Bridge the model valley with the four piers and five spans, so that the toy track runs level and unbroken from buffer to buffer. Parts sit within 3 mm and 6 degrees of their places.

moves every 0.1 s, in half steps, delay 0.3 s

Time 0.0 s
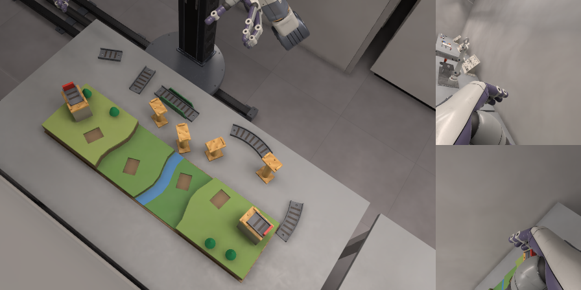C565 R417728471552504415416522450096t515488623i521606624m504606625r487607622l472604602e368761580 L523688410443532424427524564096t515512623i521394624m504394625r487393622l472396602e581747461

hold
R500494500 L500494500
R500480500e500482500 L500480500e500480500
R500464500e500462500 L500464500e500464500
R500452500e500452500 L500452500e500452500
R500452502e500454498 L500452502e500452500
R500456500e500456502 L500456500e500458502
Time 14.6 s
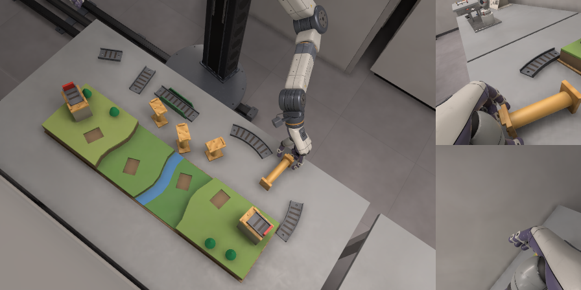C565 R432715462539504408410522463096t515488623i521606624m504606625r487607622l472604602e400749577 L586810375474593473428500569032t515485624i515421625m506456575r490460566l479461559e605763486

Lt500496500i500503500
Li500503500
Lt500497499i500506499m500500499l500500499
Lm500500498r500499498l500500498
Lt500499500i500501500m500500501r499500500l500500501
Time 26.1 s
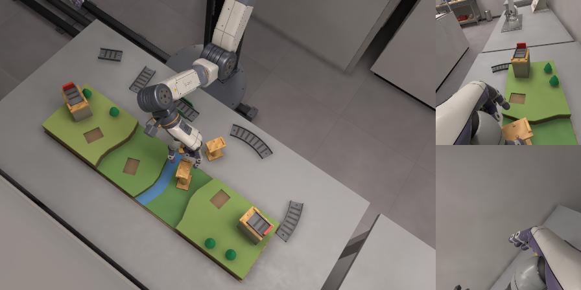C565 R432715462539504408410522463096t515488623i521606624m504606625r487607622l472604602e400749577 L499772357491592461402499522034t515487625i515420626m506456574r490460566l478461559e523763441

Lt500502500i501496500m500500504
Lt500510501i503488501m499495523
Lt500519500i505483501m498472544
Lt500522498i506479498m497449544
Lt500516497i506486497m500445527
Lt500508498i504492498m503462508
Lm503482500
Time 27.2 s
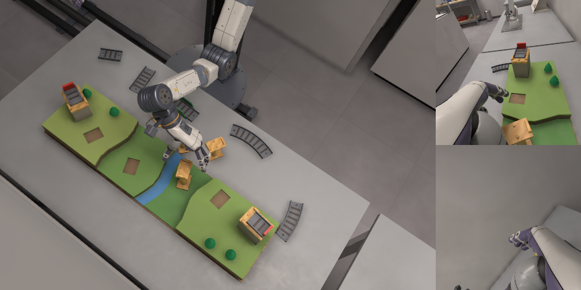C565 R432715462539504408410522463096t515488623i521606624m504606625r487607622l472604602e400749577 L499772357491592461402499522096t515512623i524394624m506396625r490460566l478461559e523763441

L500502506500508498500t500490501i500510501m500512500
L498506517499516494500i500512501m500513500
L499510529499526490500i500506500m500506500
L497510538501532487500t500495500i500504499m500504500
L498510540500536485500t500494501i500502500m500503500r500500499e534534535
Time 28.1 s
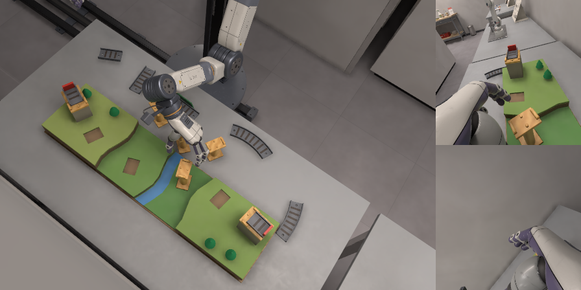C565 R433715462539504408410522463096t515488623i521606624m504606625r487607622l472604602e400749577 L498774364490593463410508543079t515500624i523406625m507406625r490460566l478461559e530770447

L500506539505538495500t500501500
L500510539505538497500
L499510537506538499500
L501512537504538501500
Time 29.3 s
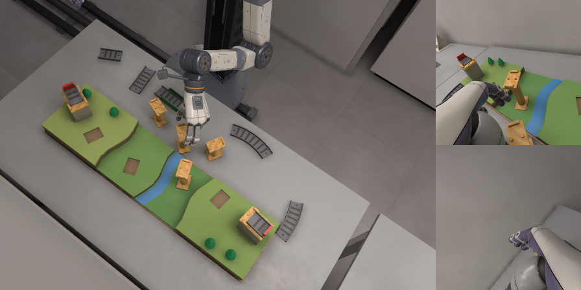C565 R433715462539504408410521463096t515488623i521606624m504606625r487607622l472604602e400749577 L497781388471595485471506595078t515500624i524407625m506407625r490460566l478461559e561779466

hold
L502520500502500500500t500496500i500502500m500502500
L502536500t500492500i500504500m500504500r500500498l501499498
L502540501t500497500i500502500m500502500r500500501l501500500
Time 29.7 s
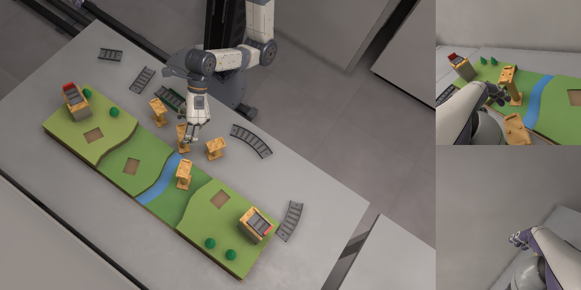C565 R432715462539504408410522463096t515488623i521606624m504606625r487607622l472604602e400749577 L497782389469594486475506597078t515500624i524407625m506407625r490460566l478461559e562779467

L500530502t500501500r500500501
L500518502r500500501
hold
hold
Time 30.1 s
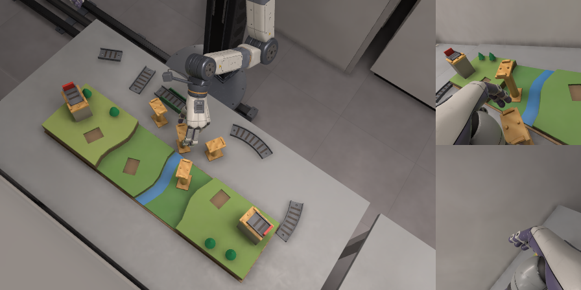C565 R433715462539504408410522463096t515488623i521606624m504606625r487607622l472604602e400749577 L497789390470594487475505597070t515495624i523410625m506410625r490460566l479461559e563780469

hold
Lt500488500i500512500m500512500
Lt500496500i500502500m500502500
Lt500490500i500504500m500504500r500500498l500499498
Lt500496500i500505500m500505500r499500500l500499500
Li500505500m500505500r500500501l500500501
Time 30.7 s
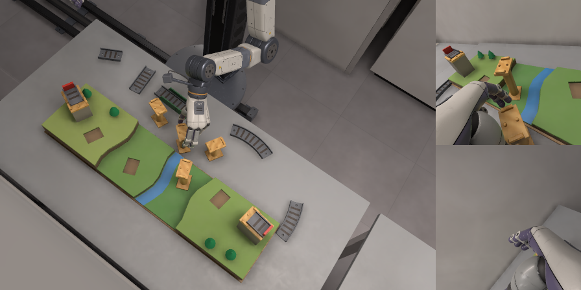C565 R432715462539504408410522463096t515488623i521606624m504606625r487607622l472604602e400749577 L497790390470594487475505597069t515495624i524411625m506411625r490460566l479461559e564780470

Lt500502500i500499500m500501500r500500501
Lt500493500i500501500m500501500r500500499l500501500
Lt501485499i500504500m500504500r500500497l500500497
Lt501480498i499509500m500507499l501500497
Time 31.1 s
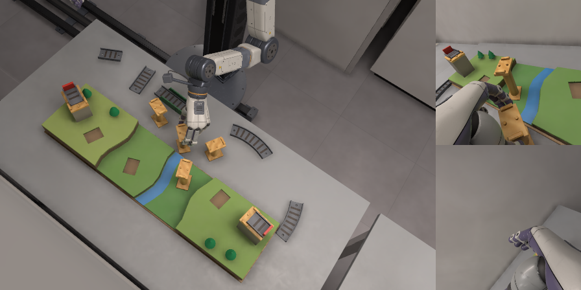C565 R432715462539504408410522463096t515488623i521606624m504606625r487607622l472604602e400749577 L497790390470594487475505597057t515490625i524417626m506417625r490460566l479461559e564780470

Lt501483498r500500497
L500488498t501483497i499511499m499510498r500500497l501499497
L500466498
L488444493498504499500r500500497
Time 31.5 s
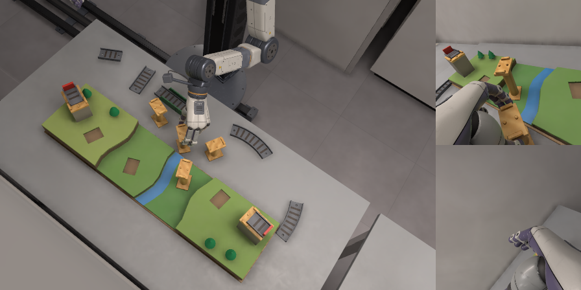C565 R432715462539504408410522463096t515488623i521606624m504606625r487607622l472604602e400749577 L497790390470594487475505597056t515487625i524416626m507416626r490460564l479461557e563780470

L469432485495510495500i500509499r500500497l500500498e474488445
L441446472492518494500e462482433
L416474455490526492500t501481498m500508499r500499497l500499498e456478435
L400496447492532492500
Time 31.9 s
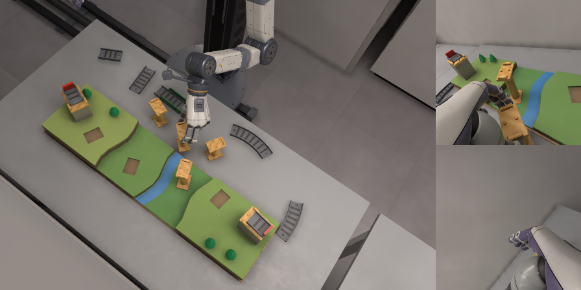C565 R433715462539504408410521463096t515488623i521606624m504606625r487607622l472604602e400749577 L496782389470594487477506597055t515488624i523418625m506418625r490460560l479460554e560779464

L394502442497536495500
L399500443502536500500r500499499l500499499
L398500441507536504500
L410506447512534507500
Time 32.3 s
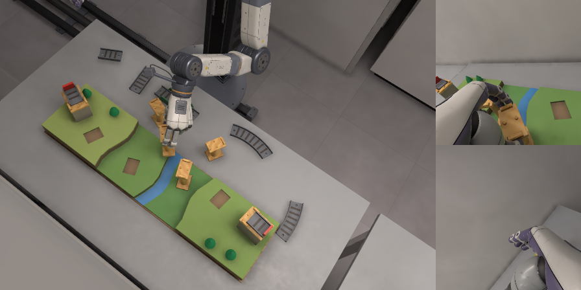C565 R433715462539504408410521463096t515488623i521606624m504606625r487607622l472604602e400749577 L481777381473595486493512599055t515488624i524417625m506417625r490459558l479459552e553775454

L427514457512528507500r499499499
L454516473508518506500
L479508489
hold
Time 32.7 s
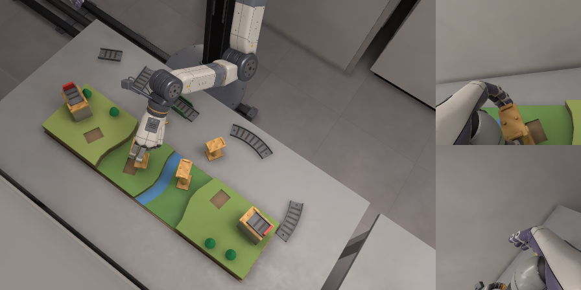C565 R432715462539504408410522463096t515488623i521606624m504606625r487607622l472604602e400749577 L460778369470595500519506598055t515487624i524417625m506417625r490458557l478458551e538766440

L500500502
hold
hold
hold
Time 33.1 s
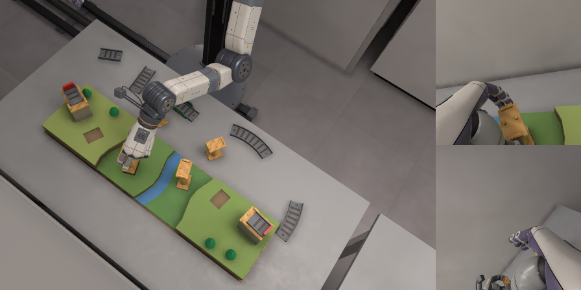C565 R433715462539504408410522463096t515488623i521606624m504606625r487607622l472604602e400749577 L455780367468595504525504597055t515487624i524417625m506417625r490458556l478458551e536765439

L499508504498500500500
L500514506496500499500
L500516506496500499500
L500514502
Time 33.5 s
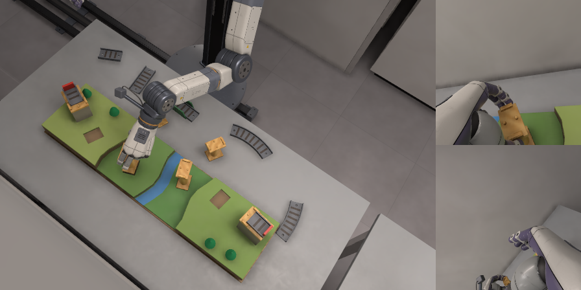C565 R432715462539504408410522463096t515488623i521606624m504606625r487607622l472604602e400749577 L455780367468595504524505597055t515487624i524417625m506417625r490458556l478458551e537766440

L500516500
L500516500
hold
hold
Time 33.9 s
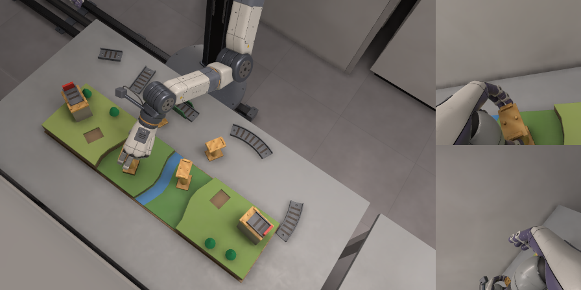C565 R432715462539504408410522463096t515488623i521606624m504606625r487607622l472604602e400749577 L455783368468595501525507597055t515487624i524417625m506417625r490458556l478458551e537767441

hold
hold
Lt501491499i499505500m500505499
Lt500499500i500500501m500501500
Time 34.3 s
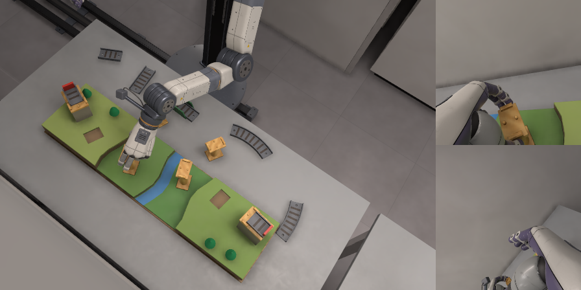C565 R433715462539504408410522463096t515488623i521606624m504606625r487607622l472604602e400749577 L455784368468595501525507597056t515488624i524417626m506417625r490458556l478458551e537767442

Lt500502500i500498500m500498500
Lt500504500i500496500m500496500
L500502500t500511500i500490499m500490500r500501502l500501501
Lt500512500i500490500m500489500r501503503l500500503
Lt500508500i500494500m500494500r500501506l500501504
Li500499500r500501504
L500488502r500500503l501502504
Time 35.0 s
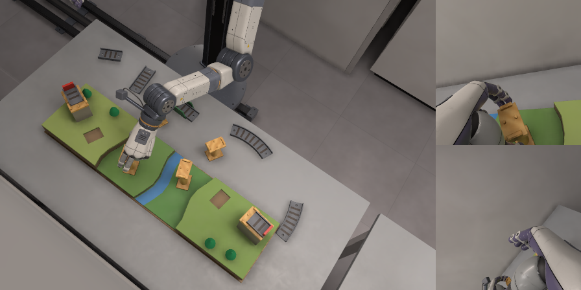C565 R432715462539504408410522463096t515488623i521606624m504606625r487607622l472604602e400749577 L455785368468595502525507597070t515495625i524410625m506410626r490459557l478459552e537767442

L501468504498500500500r500500502
L505458513494504500500t500499500r500500502l501501503
L511464526491508496500r500500502
L511480528483532496500r500500502l500500502
